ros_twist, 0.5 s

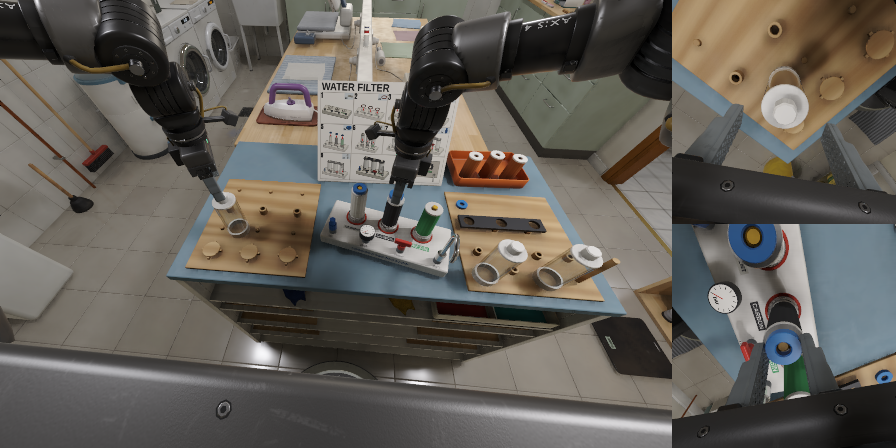R 535 -105 1049, 0 0 -100, 97 -25 0, 32. L 507 319 1071, 0 0 -100, -87 -50 0, 77. Camera 124 7 1465, 59 5 -80, 9 -100 0

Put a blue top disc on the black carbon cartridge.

right_twist: {linear: {x: -0.001, y: 0.000, z: -0.009}, angular: {x: 0.00, y: 0.00, z: 0.00}}
right_gripper: {position: 0.000}
left_twist: {linear: {x: 0.000, y: 0.000, z: 0.000}, angular: {x: 0.00, y: 0.00, z: 0.00}}
left_gripper: {position: 0.077}
